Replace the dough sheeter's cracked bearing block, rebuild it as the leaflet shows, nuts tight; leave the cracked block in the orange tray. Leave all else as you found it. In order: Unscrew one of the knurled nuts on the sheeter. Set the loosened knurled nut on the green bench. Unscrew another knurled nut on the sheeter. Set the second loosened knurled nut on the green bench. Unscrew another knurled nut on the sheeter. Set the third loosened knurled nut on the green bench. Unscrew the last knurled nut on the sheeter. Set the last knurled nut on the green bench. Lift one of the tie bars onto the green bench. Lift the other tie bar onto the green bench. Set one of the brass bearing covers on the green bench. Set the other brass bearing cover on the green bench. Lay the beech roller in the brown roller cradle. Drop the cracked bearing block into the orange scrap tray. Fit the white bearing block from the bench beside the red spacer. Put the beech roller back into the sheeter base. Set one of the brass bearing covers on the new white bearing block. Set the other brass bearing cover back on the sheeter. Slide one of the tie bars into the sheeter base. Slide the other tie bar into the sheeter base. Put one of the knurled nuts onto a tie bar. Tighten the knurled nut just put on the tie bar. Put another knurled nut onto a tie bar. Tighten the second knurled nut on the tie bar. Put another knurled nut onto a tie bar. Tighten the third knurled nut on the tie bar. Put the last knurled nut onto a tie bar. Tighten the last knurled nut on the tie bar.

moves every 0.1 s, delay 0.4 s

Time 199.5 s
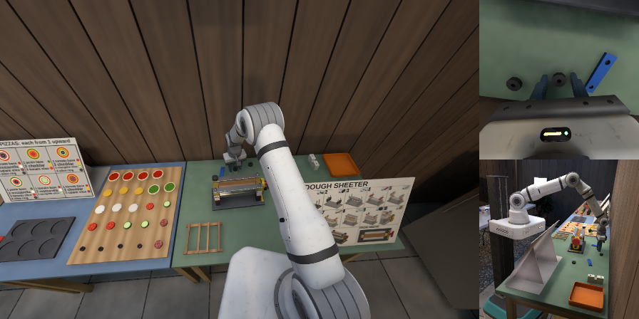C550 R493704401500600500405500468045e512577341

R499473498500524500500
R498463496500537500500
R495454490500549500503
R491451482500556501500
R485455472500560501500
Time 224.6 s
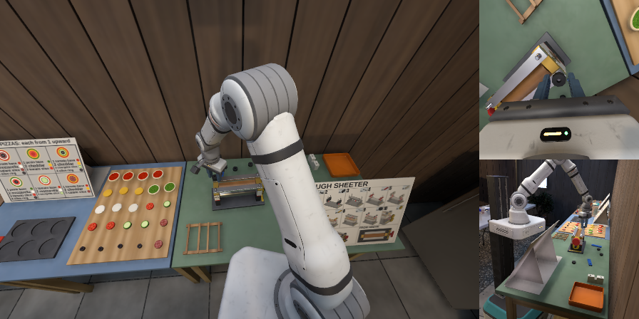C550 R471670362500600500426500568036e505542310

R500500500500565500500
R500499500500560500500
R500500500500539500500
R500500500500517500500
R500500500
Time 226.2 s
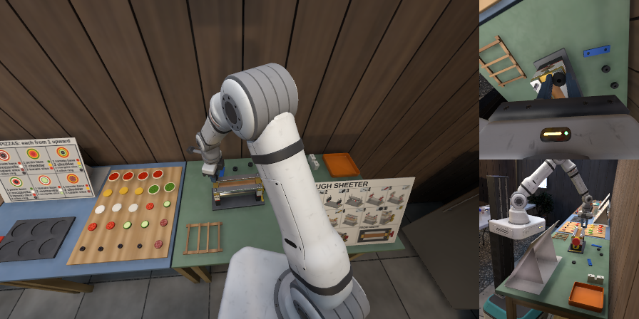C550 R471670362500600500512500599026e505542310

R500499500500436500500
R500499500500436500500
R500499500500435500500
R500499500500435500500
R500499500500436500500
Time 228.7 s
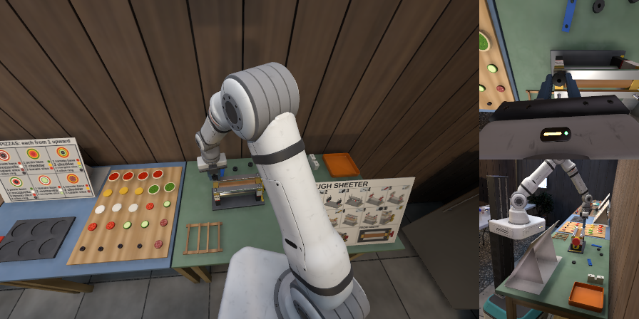C550 R471669362500600500598500521026e505542309

R498481503500512500500
R495482507500521500500
R488494517500529500500
R482511527500533500500
R475527537500538500500
R470535545500543500500
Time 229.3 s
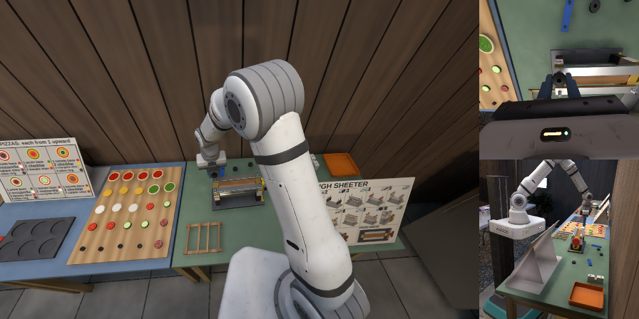C550 R470664363500600500599500511026e507540307

R467537547501546500500
R467538548501547500500
R469541545501548501500
R474545540501548501500
R482547527501543501500
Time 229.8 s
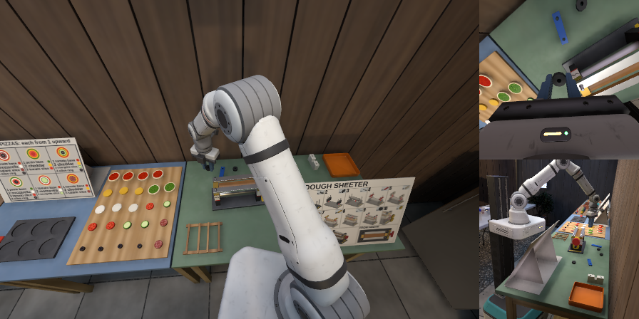C550 R461671377500600499590499456026e500552318

R490545515501536500500
R496534506501525500500
R499523502501515500500
R500514500
R500510499
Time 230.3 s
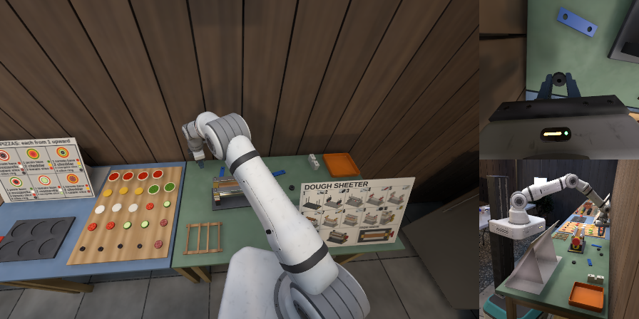C550 R447692397500600499530499405026e490582332

R500505500
hold
hold
hold
R500500500
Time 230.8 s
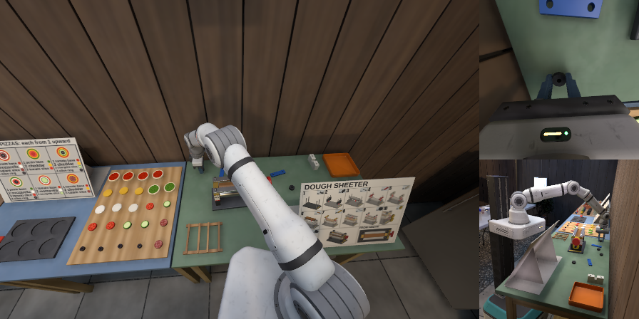C550 R446704399500600500505500400026e488592335

hold
hold
R500500500500500500518
hold
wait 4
R500495500
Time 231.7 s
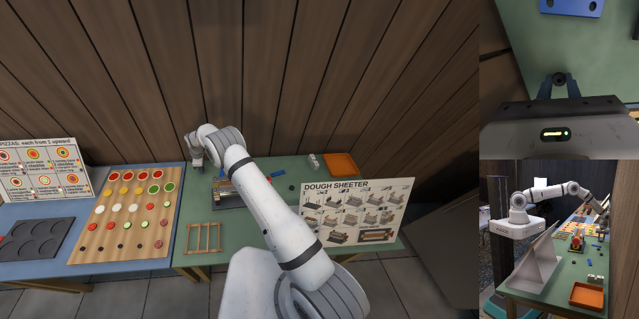C550 R446704399500600500506500400032e488593335

R500488500
R499482500500504500500
R500480500500509500500
R501475499500519500500
R503465498500531500500
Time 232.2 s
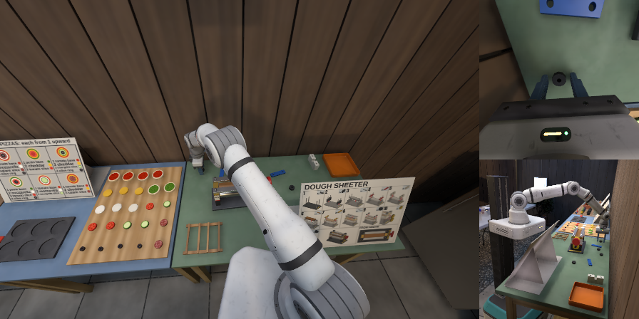C550 R446703399500600500506500400044e488592335

R508457493500543500500
R514454486500551500500
R523459478500556501492
R531466470500557501500
R538473464499558500500
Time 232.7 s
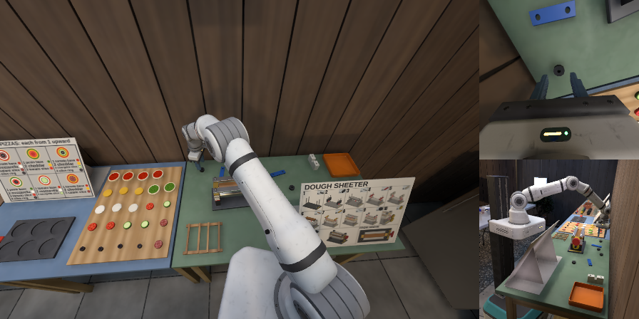C550 R447690399500600501473501404044e490584333

R543477460499557500500
R545480458499557500500
R546481456499557500500
R546481456499558500500
R546481456499557500500
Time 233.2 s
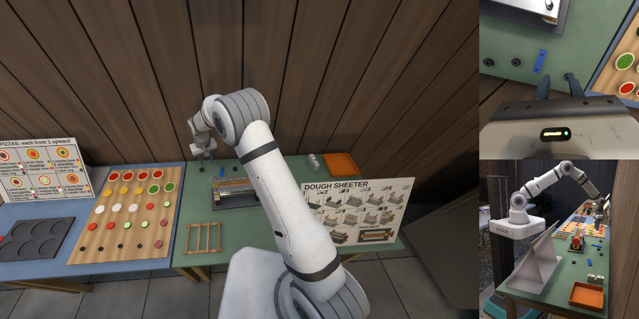C550 R464671383500600501403500477036e501554320

R543481457499555500500
R540483460499552499500
R533491468499548499500
R524503478500542499500
R514512488500533500500
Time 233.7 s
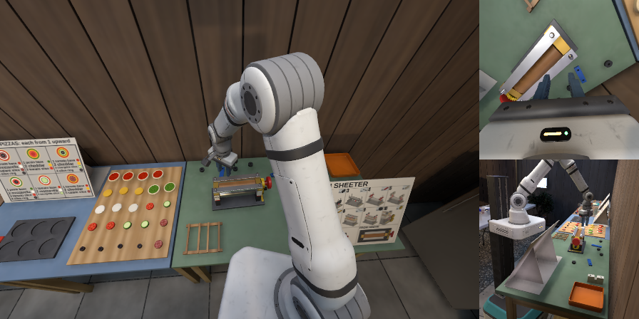C550 R486662361499600501427499568036e515535305

R506515496499523500500
R502512499499514500500
hold
R499501500
hold
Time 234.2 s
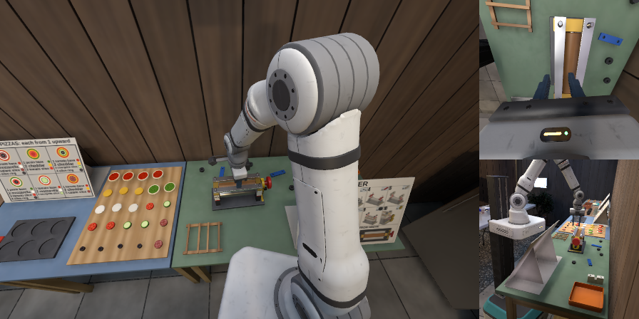C550 R497662351500600501481499598036e520530298

hold
hold
R500505500
R500511500
R500517500
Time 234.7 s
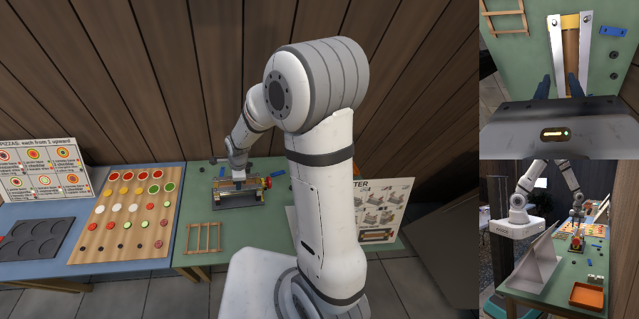C550 R497665351500600500489500599036e520531301

R499519501
R500517500
R500512500500500500464
hold
R500501500
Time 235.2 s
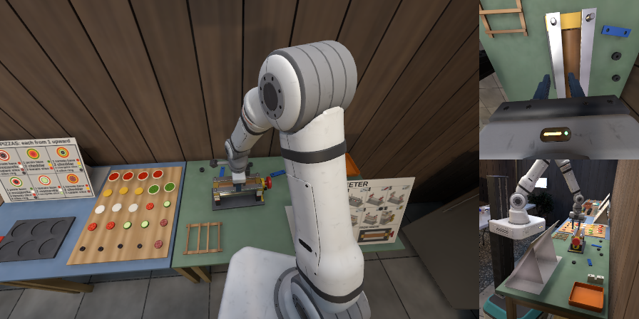C550 R497669351500600500489500599036e519533303

hold
hold
hold
R500498500
R500492500
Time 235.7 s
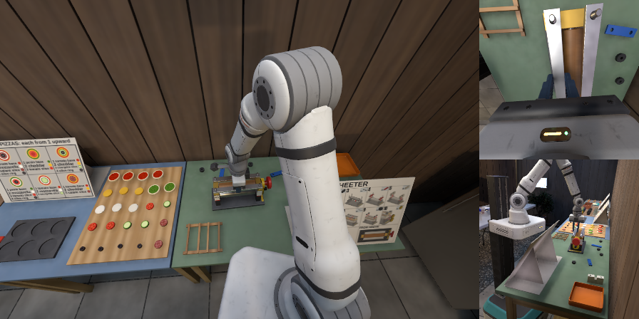C550 R497674351500600500489500599022e517536307

R500483500
R501472501501499500500
R502466504500498500500
R504471513500497500500
R507481526500497500500
R510496542500496500500
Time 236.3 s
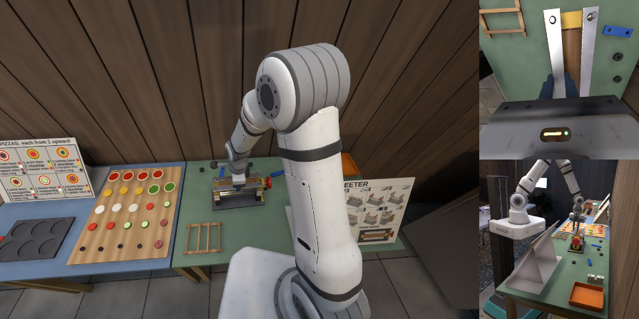C550 R497668351500600500489500599021e519533303

R514507552500495500500
R515519556500494500500
R514527555500493500500
R512538548501493499500
R510547539501493499500
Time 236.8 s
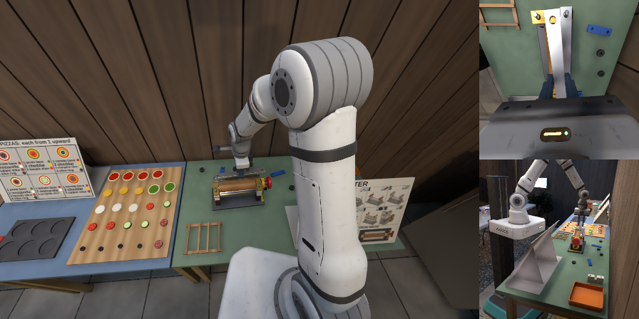C550 R500660364500600500483500599021e522532303

R508556528501493500500
R506559519501493500500
R504557510501495500500
R502549504501496500500
R500535500
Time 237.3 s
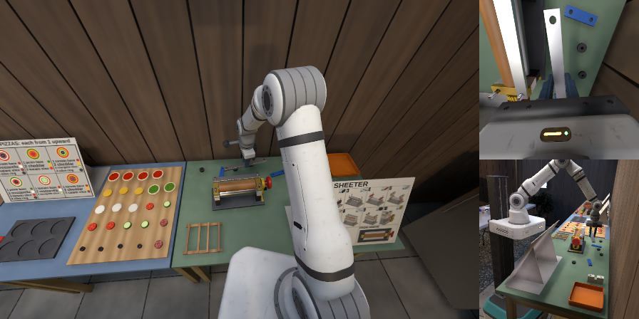C550 R507680388500600500471501596021e522553328

R500522499500498500500
R500512500
R500508500
R500504500
hold
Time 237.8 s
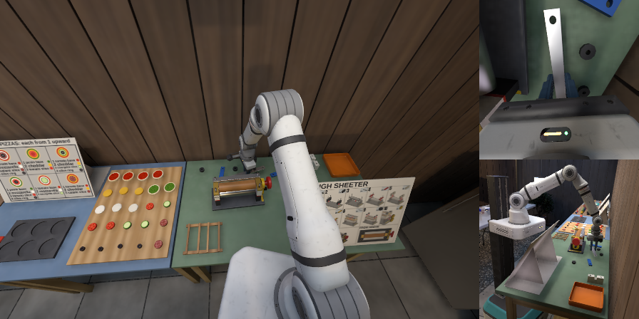C550 R508702391500600500464500593021e520568338

hold
R500500499500500500517
hold
hold
R500500500
hold
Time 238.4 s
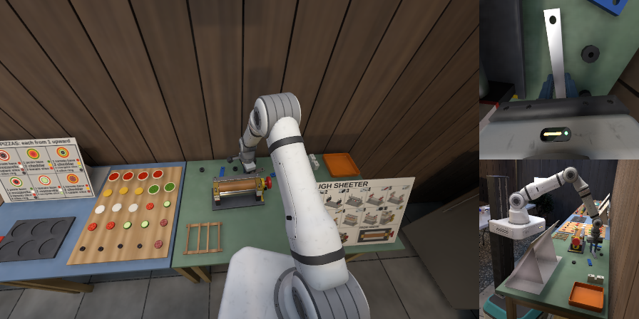C550 R508704391500600500464500593021e520570339

hold
R500499500
R500492500
R500483499500501500500
R500470498500503500500
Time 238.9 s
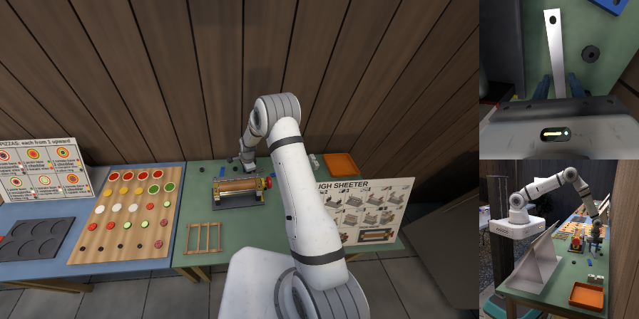C550 R508704391500600500464500593038e520570339

R498459495500505500500
R495449489500506500500
R491445482500507500503
R487446474500507500500
R483451467500507500495
